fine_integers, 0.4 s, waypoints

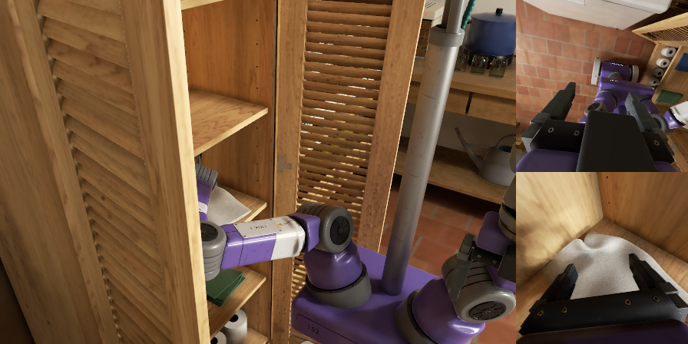R -23 -639 880, -50 -63 -60, -78 62 0, 94. L 290 200 1164, 0 0 -100, 0 -100 0, 94. Camera 800 161 1610, -71 -48 -51, -56 83 0
-2253,-63940,88049,9782,-20308,4887,9400,28969,19994,116414,31413,1,3,9400

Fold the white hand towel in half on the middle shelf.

-7337,-64154,86310,5371,-22306,2481,9400,28969,19985,116445,31415,-1,4,9400
